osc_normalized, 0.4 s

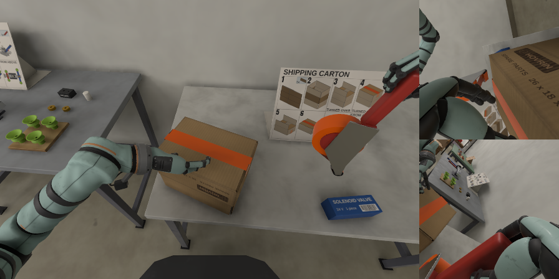R 408 -355 421, 19 25 -95, 52 80 31, 18, tips 11 21 105, 17 50 105, 4 52 106. L 385 51 235, 74 -36 -57, 41 91 -5, 72, tips 25 2 105, 22 -75 107, 4 -89 105. Base. Head 0 45. Camera 122 -2 619, 64 0 -77, 0 -100 0

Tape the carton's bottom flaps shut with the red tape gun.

[0.294, -0.471, -0.198, -0.116, 0.100, -0.262, 0.94, 0.000, 0.000, 0.000, 0.000, 0.000, 0.000, 0.000, 0.000, 0.000, 0.142, 0.179, 0.098, -0.179, 0.439, 0.182, -1.00, -0.061, 0.042, -0.011, -0.010, -0.041, -0.010, 0.000, 0.000, 0.000, 0.000, 0.000, 0.000, 0.000, 0.000]
